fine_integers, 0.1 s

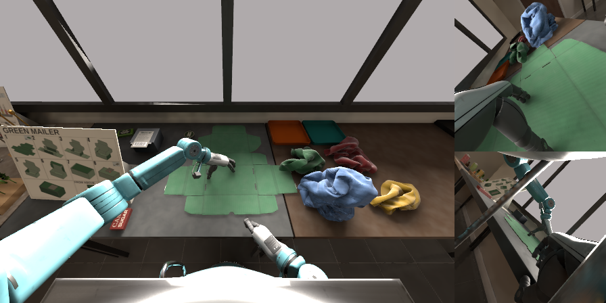R 260 -84 845, 41 29 -87, 71 50 50, 28, tips 16 18 106, 16 77 107, 6 44 74. L 501 29 866, 1 -1 -100, -35 94 -1, 96, tips 15 12 123, 21 -106 124, 4 -107 125. Base. Head 0 49. Camera 118 0 1452, 66 0 -75, 0 -100 0
25964,-8375,84453,12990,25103,6678,2772,1622,1753,10635,1626,7667,10738,588,4383,7439,50077,2901,86560,-5604,30860,-204,9600,1489,1208,12278,2141,-10579,12414,383,-10696,12463,0,0,0,15,8503

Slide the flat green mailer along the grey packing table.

25983,-8382,84459,12991,25105,6678,2783,1634,1740,10635,1586,7662,10729,590,4384,7451,49061,3322,86260,-5583,30937,44,9600,1495,1222,12273,2132,-10589,12457,436,-10693,12506,10,-14,-2,43,8491
